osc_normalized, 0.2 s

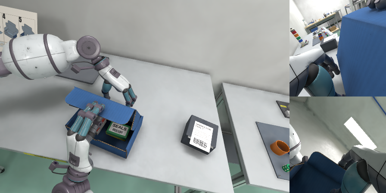R 662 13 181, 98 10 17, -16 -2 99, 51, tips 21 24 153, 30 94 154, 6 97 154. L 803 33 67, -13 -12 -98, -22 97 -9, 60, tips 25 -18 153, 30 -98 154, 6 -98 155. Base. Camera 454 -207 599, 63 23 -74, 46 -88 13

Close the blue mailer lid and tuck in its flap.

[-0.121, -0.012, 0.046, -0.004, 0.021, 0.000, 0.23, 0.000, 0.000, 0.000, 0.000, -0.008, 0.002, 0.000, 0.000, 0.000, 0.000, 0.000, 0.000, 0.000, 0.000, 0.000, 0.00, -0.006, -0.001, 0.003, 0.000, 0.000, 0.000, 0.000, 0.000, 0.000, 0.000, 0.000, 0.000]
